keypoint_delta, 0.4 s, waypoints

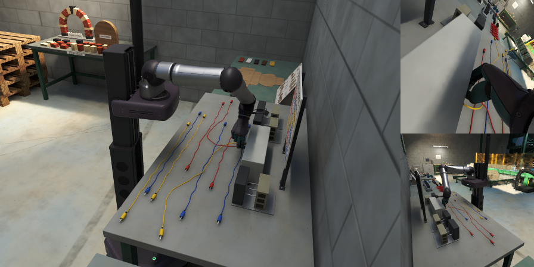R 250 802 1259, 0 100 0, -33 0 -94, 7, tips 13 34 125, 23 58 126, 5 55 125, -10 43 56, -22 42 51. Base. Camera 855, 3 51 86, 100 -5 0

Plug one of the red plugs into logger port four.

R515498498499500493504500506t504522492i498489496m500491495r500500500l500500500 B500500500
